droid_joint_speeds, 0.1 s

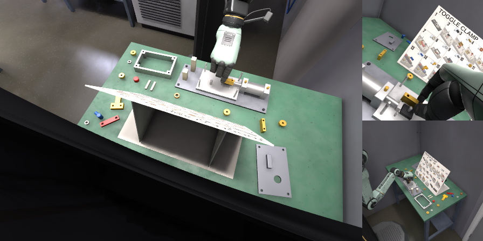R joints -24 -12 122 -16 -71 26, 485 143 886, 10 3 -100, 100 -2 9, 0, tips 22 45 148, 23 68 150, 8 54 75, -13 52 67. Torso joints 713. Base. Camera 918 136 1405, -37 -14 -92, -33 94 -1

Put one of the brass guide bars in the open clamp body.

[0.00, 0.00, 0.00, 0.00, 0.00, 0.00, 1.00, 0.000, 0.000, 0.000, 0.000, 0.000, 0.000, 0.000, 0.000, 0.000, 0.000, 0.000, 0.000, 0.000, 0.000, 0.000, 0.00]
